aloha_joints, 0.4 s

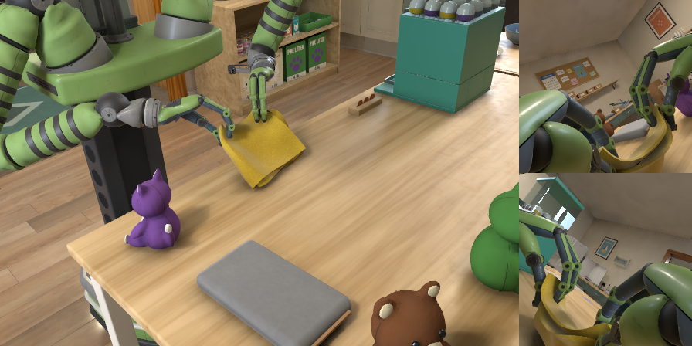R joints 91 117 62 138 -148 28 7, 489 -53 98, 47 50 -72, 50 53 69, 13, tips 15 27 147, 24 56 145, 6 56 145. L joints 7 61 -8 140 -47 -87 -27, 485 72 96, 51 -46 -72, -54 48 -69, 15, tips 15 -25 147, 24 -54 145, 6 -56 145. Torso joints 567. Camera 1297 -665 613, -64 56 -53, 69 72 -6
[0.126, 1.067, -0.140, 2.447, -0.827, -1.522, -0.475, 0.13, 0.015, -0.025, 0.147, 0.024, -0.054, 0.145, 0.006, -0.056, 0.145, 1.590, 2.038, 1.080, 2.408, -2.583, 0.493, 0.123, 0.11, 0.015, 0.027, 0.147, 0.024, 0.056, 0.145, 0.006, 0.056, 0.145, 0.567]

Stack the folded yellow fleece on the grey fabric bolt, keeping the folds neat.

[-0.002, 0.818, -0.097, 2.387, -0.736, -1.220, -0.265, 0.01, 0.015, -0.030, 0.147, 0.022, -0.047, 0.142, 0.006, -0.050, 0.143, 1.348, 1.887, 1.340, 2.373, -2.516, 0.625, 0.359, 0.00, 0.015, 0.031, 0.146, 0.023, 0.049, 0.142, 0.006, 0.051, 0.143, 0.567]
